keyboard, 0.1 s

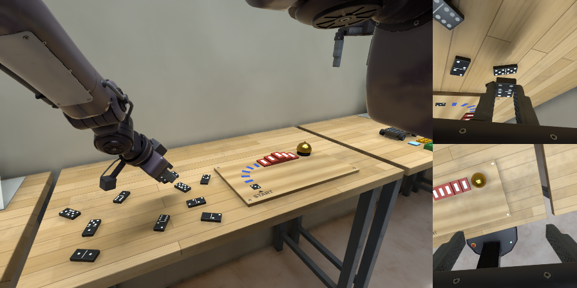R 418 42 739, 0 100 0, 98 0 22, 110. L -137 299 527, 28 77 57, -73 -22 65, 24. Base. Camera 379, -1 38 93, 100 2 0

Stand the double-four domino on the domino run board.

L> d7 r4 w4 i1 e4 j2 x3
